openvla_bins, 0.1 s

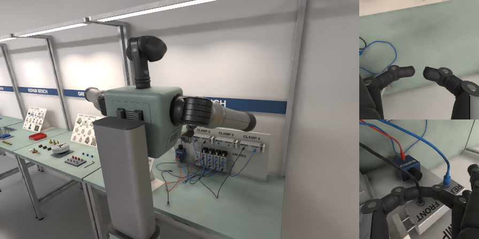R 18 146 1379, -34 63 70, -76 -62 19, 0, tips 0 -8 128, 23 81 144, 0 4 130, -23 81 144. L -286 167 1490, 9 94 34, -60 -22 77, 11, tips 0 15 128, 23 -103 129, 0 -14 130, -23 -103 129. Base. Camera 793, -5 -95 -31

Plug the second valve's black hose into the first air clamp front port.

129 125 123 128 128 128 17 128 125 129 128 132 125 128 132 129 128 129 127 141 131 121 128 139 134 22 128 128 128 128 128 128 128 128 128 128 128 128 128 128 128
